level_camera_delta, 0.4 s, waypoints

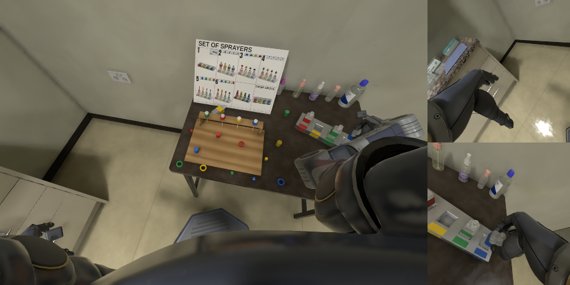R 620 642 385, 0 100 0, 56 0 83, 28, tips 15 26 124, 24 69 125, 6 69 125, -11 43 56, -22 42 51. L -453 578 -13, 0 100 0, 79 0 -61, 96, tips 15 12 123, 21 -106 124, 4 -106 125, -13 -107 122, -28 -104 102. Base. Camera 742, 0 88 47, 100 0 0

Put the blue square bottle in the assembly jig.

R500505502502500502485t502526491i498486496m499487495r500500500l501499501 L500500500 B500500500
